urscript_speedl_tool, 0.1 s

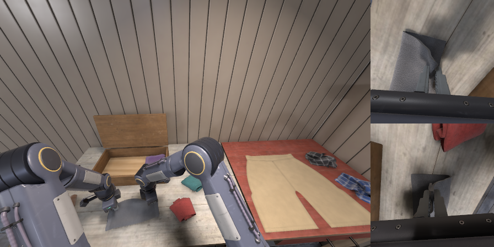R -168 696 314, 0 100 0, 40 0 -92, 7. L -367 731 298, 0 100 0, -45 0 89, 10. Base. Camera 796, 0 56 83, 100 0 0

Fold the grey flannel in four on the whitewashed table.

speedl(in_tool([0.000, 0.000, 0.000, 0.00, 0.00, 0.00]), a=5) # right
rq_move(239) # right
speedl(in_tool([0.000, 0.000, 0.000, 0.00, 0.00, 0.00]), a=5) # left
rq_move(243) # left
set_base([0.000, 0.000, 0.00])
